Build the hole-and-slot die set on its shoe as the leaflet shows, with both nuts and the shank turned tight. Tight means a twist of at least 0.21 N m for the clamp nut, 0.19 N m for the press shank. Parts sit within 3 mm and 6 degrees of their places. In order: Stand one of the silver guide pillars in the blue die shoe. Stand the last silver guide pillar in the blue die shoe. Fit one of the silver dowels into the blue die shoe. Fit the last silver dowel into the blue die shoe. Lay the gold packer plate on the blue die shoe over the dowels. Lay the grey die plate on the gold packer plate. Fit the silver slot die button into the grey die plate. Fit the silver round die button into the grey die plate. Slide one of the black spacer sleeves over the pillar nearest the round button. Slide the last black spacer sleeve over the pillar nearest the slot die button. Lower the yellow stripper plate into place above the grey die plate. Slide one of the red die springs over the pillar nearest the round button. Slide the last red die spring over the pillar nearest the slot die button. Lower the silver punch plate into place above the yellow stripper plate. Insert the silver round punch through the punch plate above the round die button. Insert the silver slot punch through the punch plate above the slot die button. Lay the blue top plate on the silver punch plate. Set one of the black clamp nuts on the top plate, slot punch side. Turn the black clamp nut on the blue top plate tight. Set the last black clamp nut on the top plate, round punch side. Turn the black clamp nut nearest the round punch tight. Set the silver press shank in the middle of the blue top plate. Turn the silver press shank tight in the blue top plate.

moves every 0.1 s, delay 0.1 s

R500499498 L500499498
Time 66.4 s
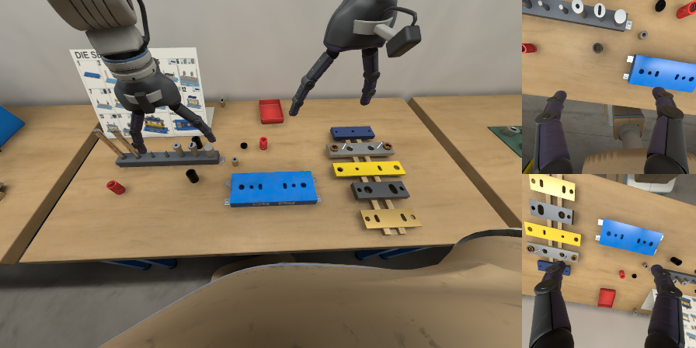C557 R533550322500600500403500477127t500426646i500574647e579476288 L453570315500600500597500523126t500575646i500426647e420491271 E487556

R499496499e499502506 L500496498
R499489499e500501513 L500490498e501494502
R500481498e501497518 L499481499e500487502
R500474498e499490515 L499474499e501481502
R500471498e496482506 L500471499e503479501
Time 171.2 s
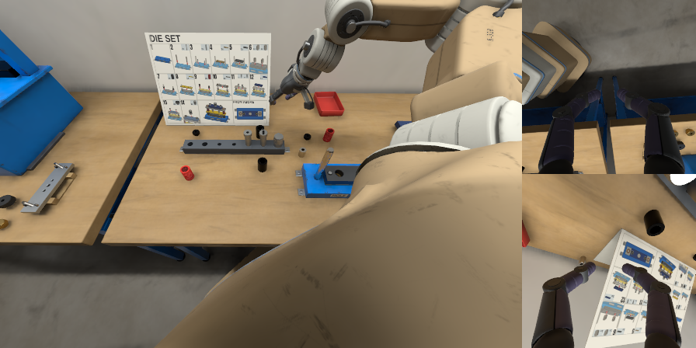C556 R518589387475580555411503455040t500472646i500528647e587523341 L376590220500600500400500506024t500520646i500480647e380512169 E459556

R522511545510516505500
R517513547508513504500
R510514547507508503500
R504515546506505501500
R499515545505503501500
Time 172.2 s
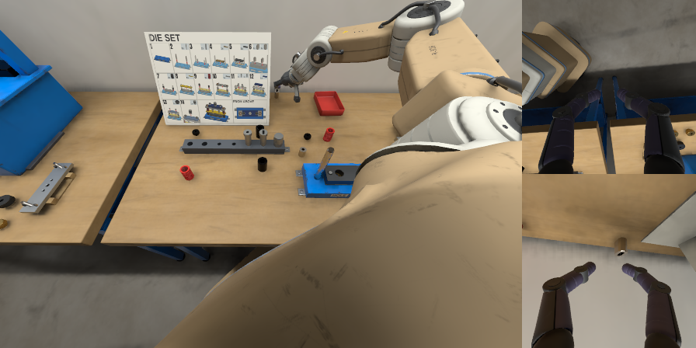C556 R524604432486567572402500481040t500472646i500528647e575532347 L376590220500600500400500506024t500520646i500480647e380511168 E459556

R482506520
R486503513
hold
hold
R499498499
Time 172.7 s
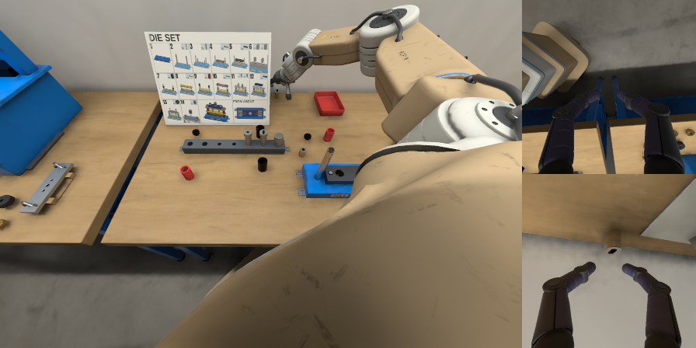C556 R518607440486567573402500481040t500472646i500528647e562536350 L376590220500600500400500506024t500520646i500480647e380511168 E459556

hold
hold
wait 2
R499498498
R499497498
hold
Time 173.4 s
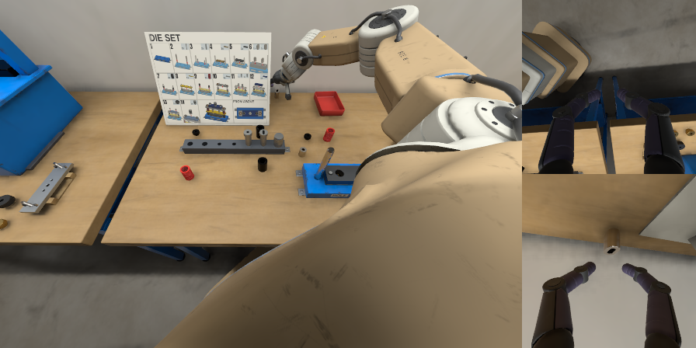C556 R518607440486567573402500480040t500472646i500528647e562536350 L376590220500600500400500506024t500520646i500480647e380511168 E459556

hold
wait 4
R500503497500501500500
R500508495500503500500
R500513495500504500500
R500515495500503500500
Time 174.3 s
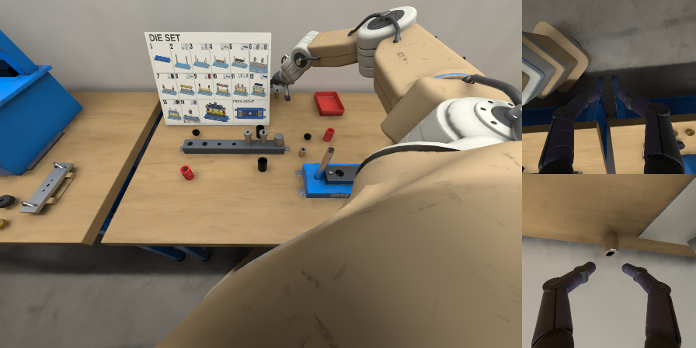C556 R518608439487567573402500482040t500472646i500528647e561537350 L376590220500600500400500506024t500520646i500480647e380511168 E459556

R500513497
R501509498501501500500
R501504498
R500501498500500500500
R500498499
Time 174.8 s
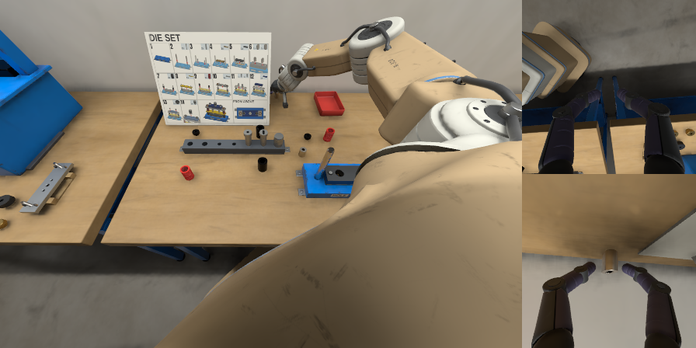C556 R518615438489567574401500486040t500472646i500528647e559540350 L376590220500600500400500506024t500520646i500480647e380511168 E459556

hold
Rt500505500i500495500
hold
Rt500505500i500495500
Rt500505500i500495500
